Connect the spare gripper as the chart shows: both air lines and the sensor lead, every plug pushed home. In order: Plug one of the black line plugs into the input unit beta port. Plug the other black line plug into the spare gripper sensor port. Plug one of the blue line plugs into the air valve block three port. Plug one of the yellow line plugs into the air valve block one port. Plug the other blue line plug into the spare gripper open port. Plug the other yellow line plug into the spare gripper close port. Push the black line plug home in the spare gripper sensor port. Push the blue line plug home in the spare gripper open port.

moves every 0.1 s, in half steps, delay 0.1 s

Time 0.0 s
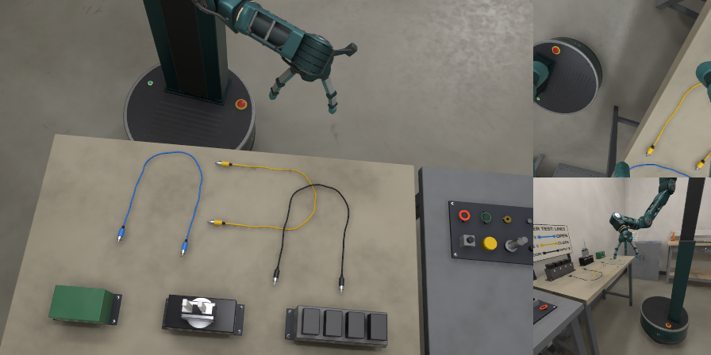C569 R530762406500600500476500403148t500416653i573542653m427542653e475707432

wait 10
B500500503
B502500511
B504500522
B505500533
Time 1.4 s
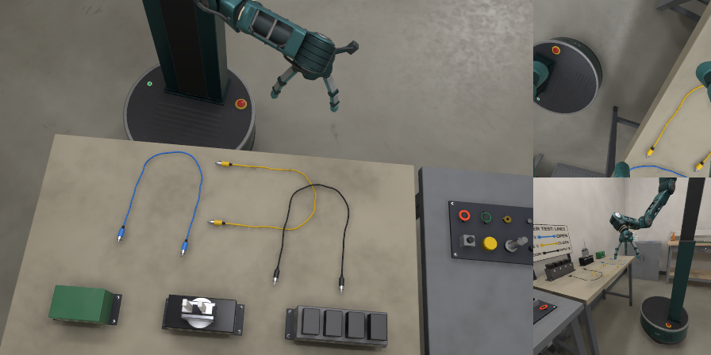C569 R531762408500600500478500402148t500416653i573542653m427542653e476707432

R502500501 B507500542
B508500551
B510501559
B511501566
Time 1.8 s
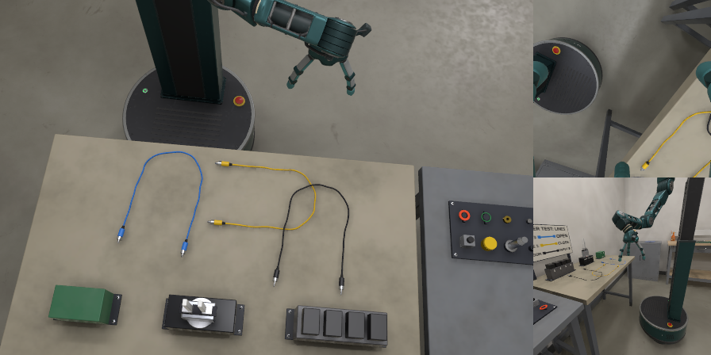C569 R541762419500600500492500400148t500416653i573542653m427542653e482707435

B512501571
R500500500 B512501574
B512501577
B512501578
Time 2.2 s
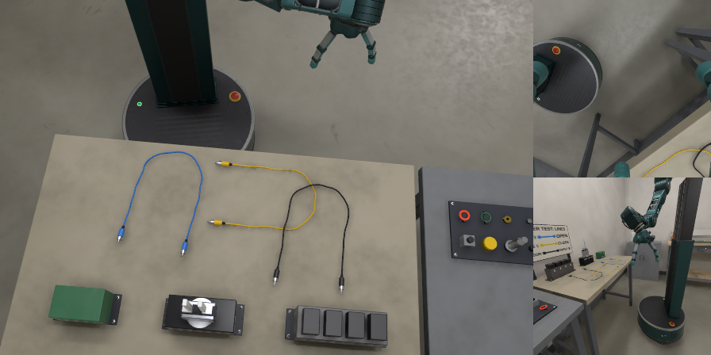C569 R553762438500600500514500401148t500416653i573542653m427542653e492707441

B513501577
B513501575
B512501571
B510501566
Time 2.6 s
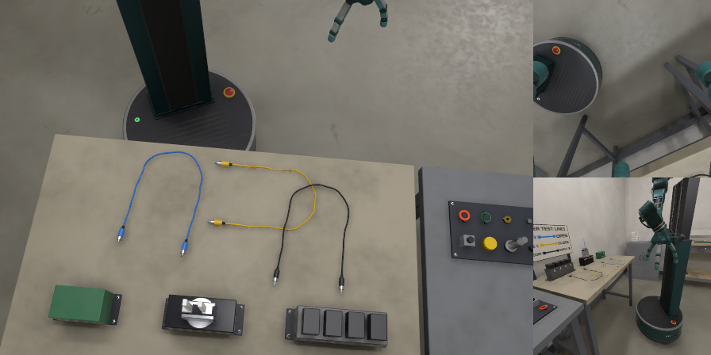C569 R561762462500600500537500407148t500416653i573542653m427542653e501707450

B509501559
B509501552
B507501543
B505500533
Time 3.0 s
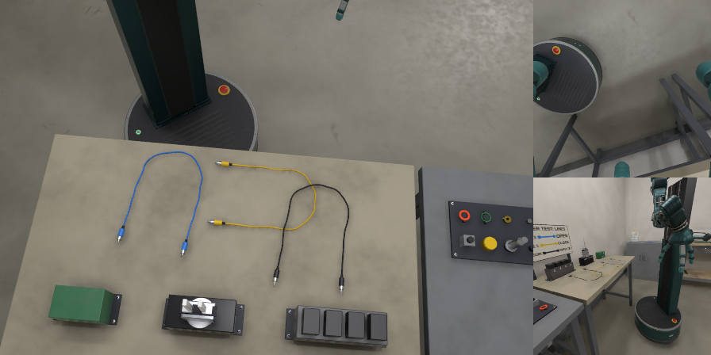C569 R563762480500600500553500415148t500416653i573542653m427542653e506707458

R501500497 B504500523
R499500498 B502500513
R499500498 B503500503
B510500494
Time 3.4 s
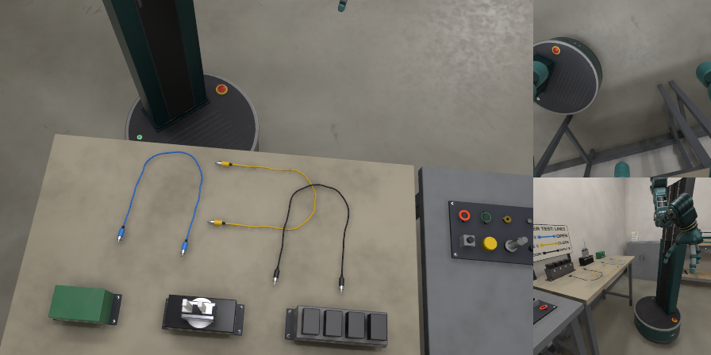C569 R563762486500600500558500418148t500416653i573542653m427542653e508707462

B521500486
B532500478
R506502489 B543499471
B551499465
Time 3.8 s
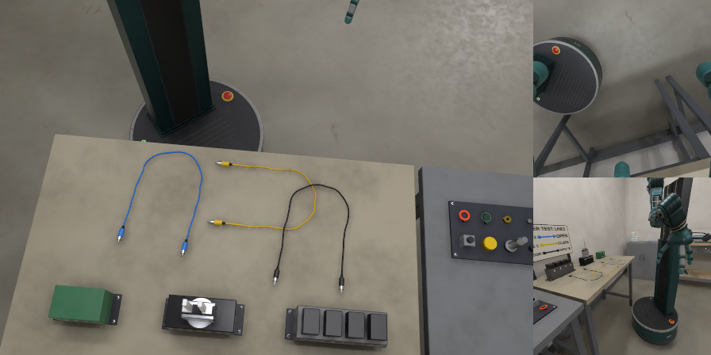C569 R569762473500600499554499416148t500416653i573542653m427542653e513707453

B558498463
B562498461
B564498460
B564498460
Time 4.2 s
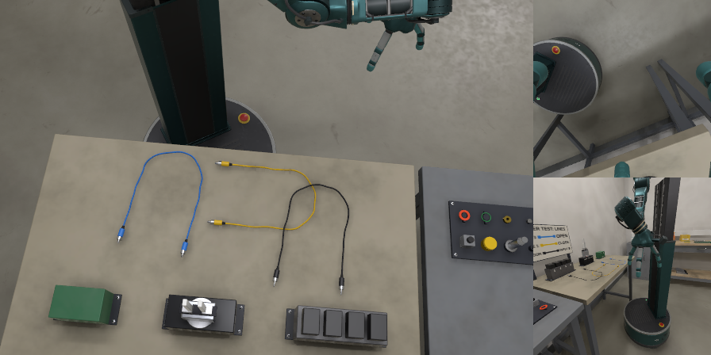C569 R583762435500600500544500410148t500416653i573542653m427542653e524707424

B562497460
B557498463
B550498470
B541499475
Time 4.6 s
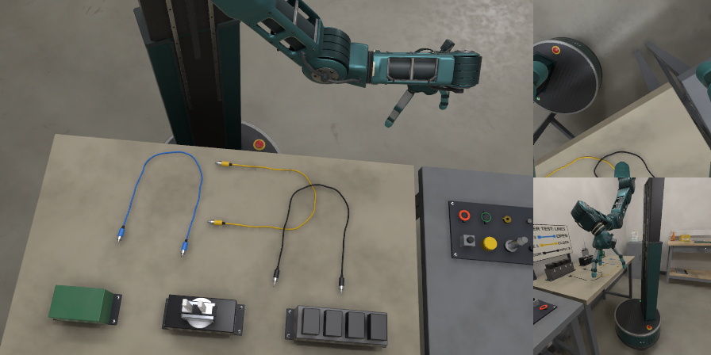C569 R593762396500600500534500406148t500416653i573542653m427542653e532707391

B531499481
B520499488
B509499495
R498498507
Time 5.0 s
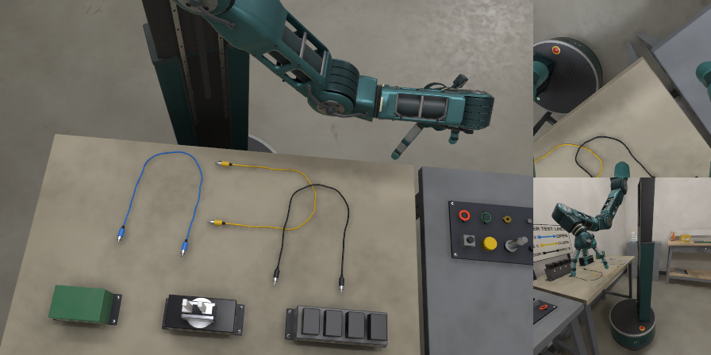C569 R595762377500600500528500404148t500416653i573542653m427542653e535707373

hold
hold
hold
hold
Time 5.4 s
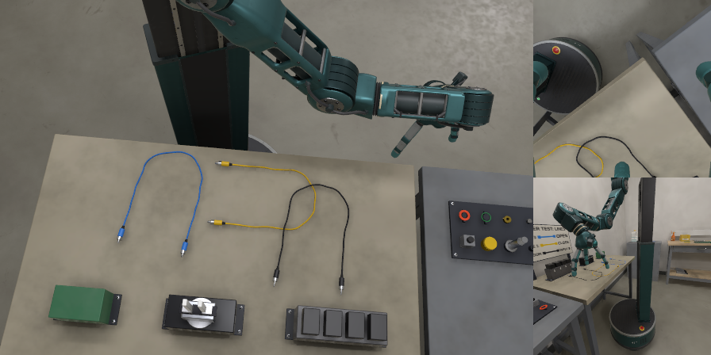C569 R595762379500600500529500404148t500416653i573542653m427542653e535707373

B500500500 E499500
E484500
E456500
E423500
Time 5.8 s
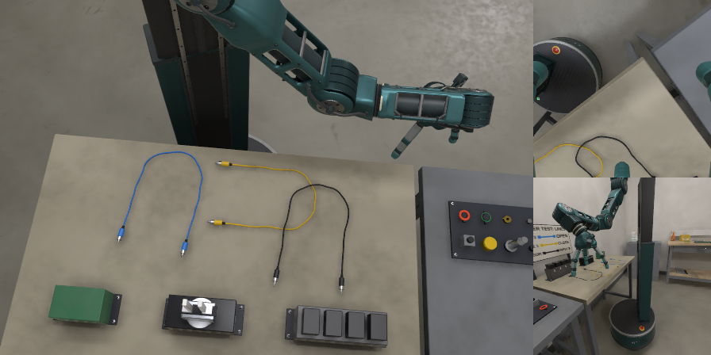C569 R595762378500600500529500404148t500416653i573542653m427542653e535707373

E395500
E382500
E386500
E407500
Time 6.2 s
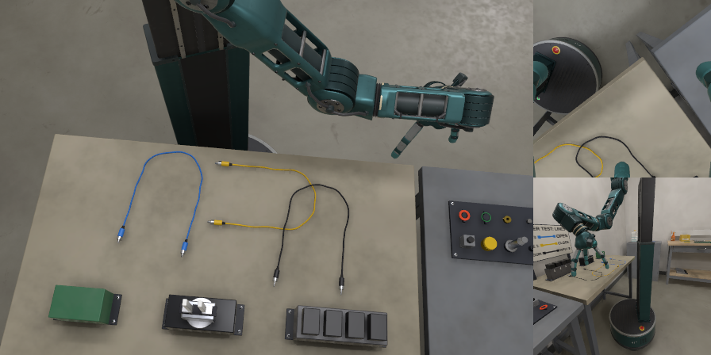C569 R595762378500600500529500404148t500416653i573542653m427542653e535707373

E441500
hold
hold
hold
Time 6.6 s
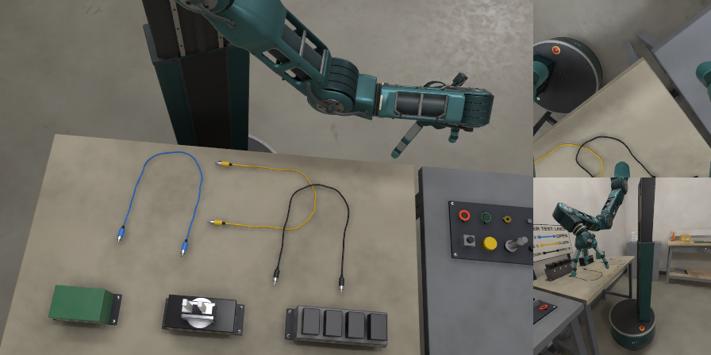C569 R595762379500600500529500404148t500416653i573542653m427542653e535707373

hold
hold
hold
R494508479498504498500t500502500i498499500m502499500
R489520454494508495500t500508500i493496500m507496500
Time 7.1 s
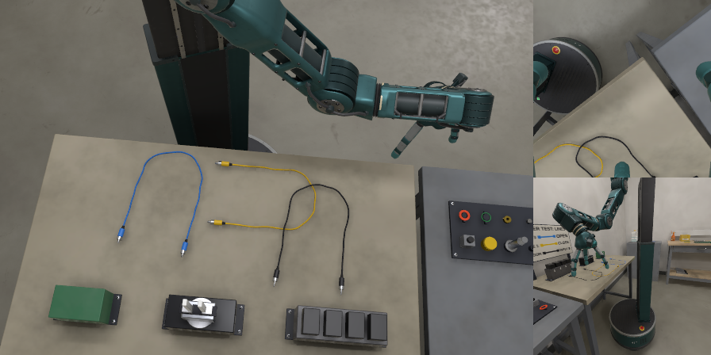C569 R595762378500600500529500404148t500416653i573542653m427542653e535707373

R478532427493512495500t500512500i490494500m510494500
R470538408489514495500t500511500i490494500m510494500
R463540401487516494500t500508500i491495500m509495500
R457540402487516492500t500506500i491495500m509495500
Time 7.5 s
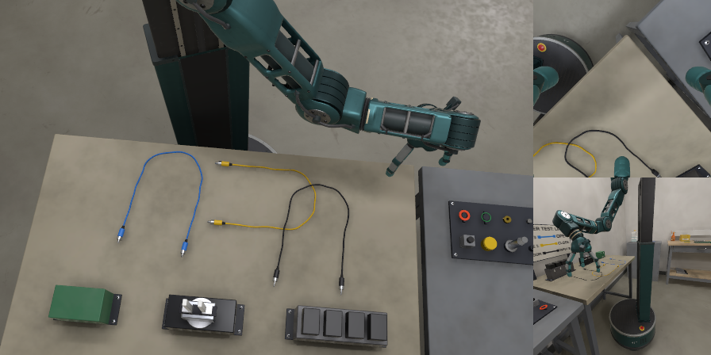C569 R591768364503600494520493402129t500427653i563536653m437536653e529711368

R450538406487516494500t500505500i491495500m509495500
R446536409486516496500t500505500i491495500m509495500
R440534413484514496500t500507500i491495500m509495500
R433534416484514498500t500508500i490494500m510494500
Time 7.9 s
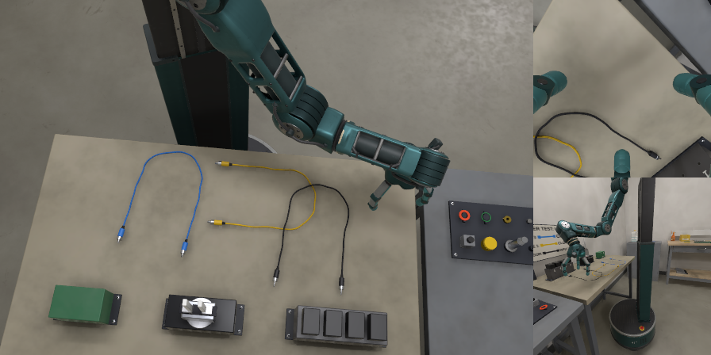C569 R580777342506599484508483402109t500434653i553530653m447530653e519717363

R428532421484514498500t500508500i490494500m510494500
R424530425484514498500t500508499i490494498m510494498
R418528428484514500500t500508500i490494493m510494493
R413524434484512502500t500508500i490494489m510494489
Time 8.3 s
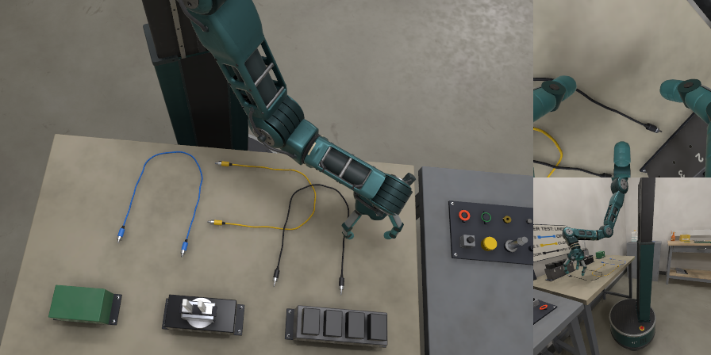C569 R564784324505596472497472404085t500444653i541524653m459524653e507722362

R408522439485512504500t500510500i489494486m511494486
R406522445485512504500t500512494i490494490m510494490
R403522453483512506500t500512490i491495494m509495494
R398520460483512506500t500511486i497498498m503499498
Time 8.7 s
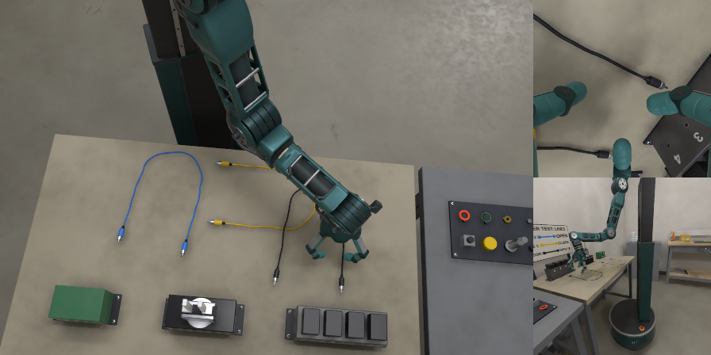C569 R544789310501592462489462408056t500456652i528516639m472516639e496726364

R397518468485512508500t500511489i497498499m503498499
R402514475487510509500t500509494
R425510483489508507500t500507497
R451506490493506505500t500498503i496498498m504498498
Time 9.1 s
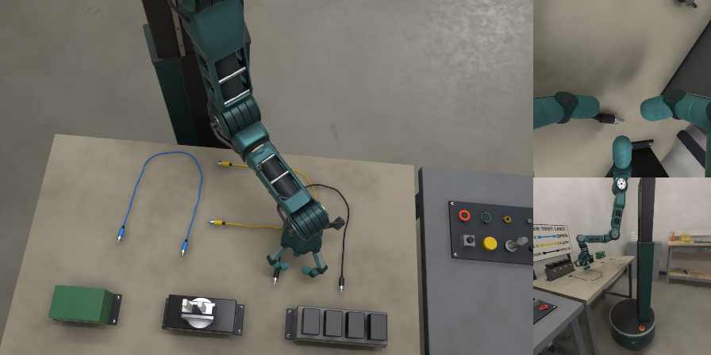C569 R521793302493587452484452414039t500470637i523513637m477513637e487728370

R476502495t500503500i488493493m512493493
Rt500498499i500500501m500500501
Rt500505497i502501501m498501501
Rt500502499i506504504m494504504
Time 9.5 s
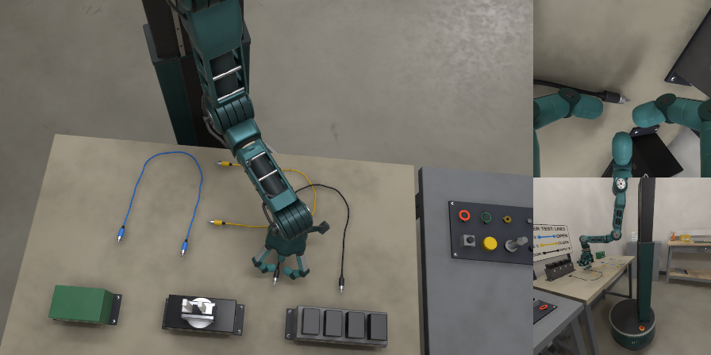C569 R514794301489586450483449416026t500472638i516509633m484509633e484729372

hold
hold
hold
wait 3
Rt500512507
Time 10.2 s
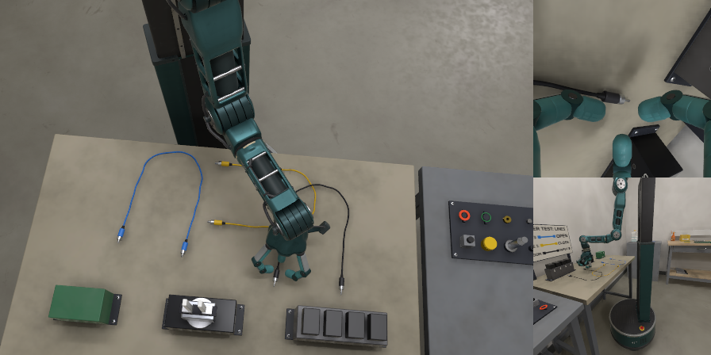C569 R514793301489586450483449416034t500474637i522513637m478513637e485729372

Rt500511508
Rt500518499
Rt500525486
Rt500524485
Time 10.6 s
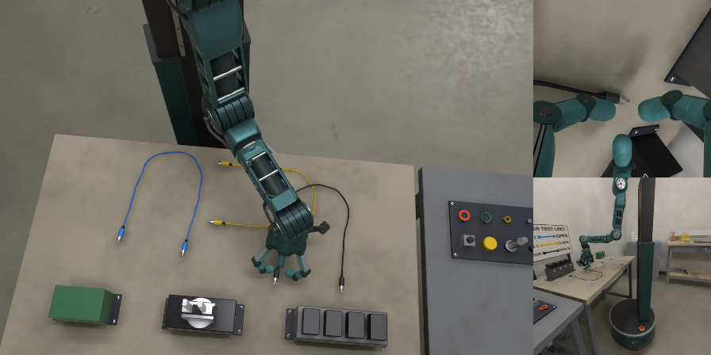C569 R514793301489586450483449416026t500486643i522513637m478513637e485729372

Rt500522483
Rt500519481
Rt500518481
Rt500514484
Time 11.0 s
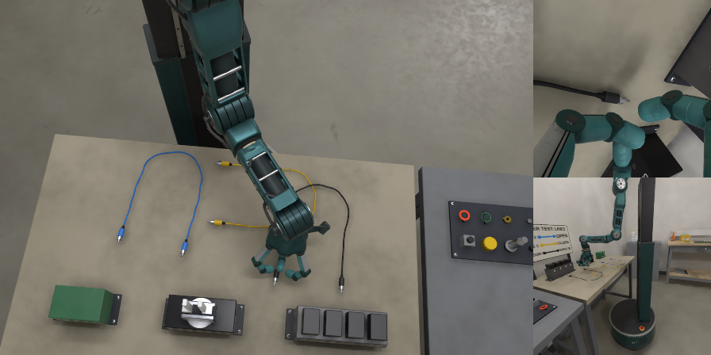C569 R514793301489586450483449416027t500515622i522513637m478513637e485729372

hold
Rt500504496
hold
R500502502
